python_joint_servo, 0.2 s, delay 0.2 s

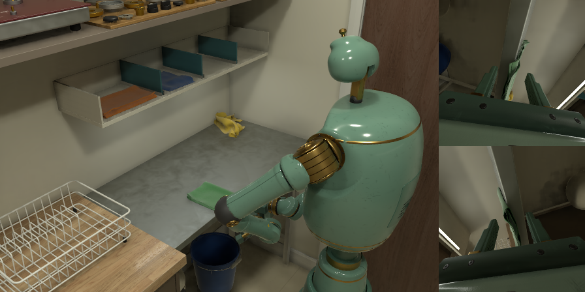R joints 16 10 -72 81 -52 -69 31, 434 8 862, 98 13 -17, -18 0 -98, 52. L joints 54 25 -127 94 -10 -106 74, 433 116 864, 98 -14 -17, 17 0 99, 52. Torso joints 419. Base. Camera -387 1228 1919, 54 -69 -48, -79 -61 -1
right.servo_j([0.287, 0.177, -1.261, 1.413, -0.909, -1.205, 0.544])
right.gripper.move(0.052)
left.servo_j([0.945, 0.436, -2.208, 1.643, -0.176, -1.842, 1.293])
left.gripper.move(0.052)
torso.move(0.419)
base.move(0.000, 0.000, 0.000)

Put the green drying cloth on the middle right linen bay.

right.servo_j([0.324, 0.167, -1.247, 1.380, -0.892, -1.170, 0.533])
left.servo_j([0.978, 0.427, -2.205, 1.610, -0.175, -1.782, 1.283])
